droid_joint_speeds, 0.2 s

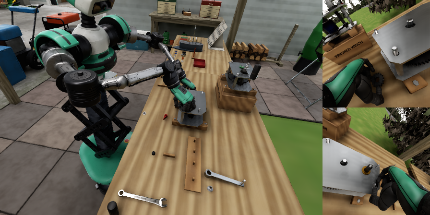R joints 95 35 -92 99 -127 77 -103, 575 -81 960, 0 0 -100, 99 -13 0, 9, tips 19 30 106, 18 65 108, 6 44 71, -10 42 63, -22 40 57. L joints 72 54 -82 107 40 -59 77, 552 167 859, 3 -20 -98, -99 -17 0, 30, tips 16 -15 108, 16 -79 108, 6 -43 75, -10 -40 66, -21 -39 60. Torso joints 256. Base. Camera 662 -687 1447, -24 74 -62, 94 35 5

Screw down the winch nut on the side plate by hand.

[0.00, 0.00, 0.00, 0.00, 0.00, 0.00, 0.00, 0.90, -0.044, 0.005, -0.001, 0.042, -0.004, -0.001, 0.000, 0.000, 0.000, 0.000, 0.000, 0.000, 0.000, 0.000, 0.000, 0.00, 0.01, 0.00, 0.00, 0.00, 0.00, 0.00, 0.68, 0.000, 0.000, 0.000, 0.000, 0.000, 0.000, 0.000, 0.000, 0.000, 0.000, 0.000, 0.000, 0.000, 0.000, 0.000, 0.000, 0.000, 0.000, 0.00]
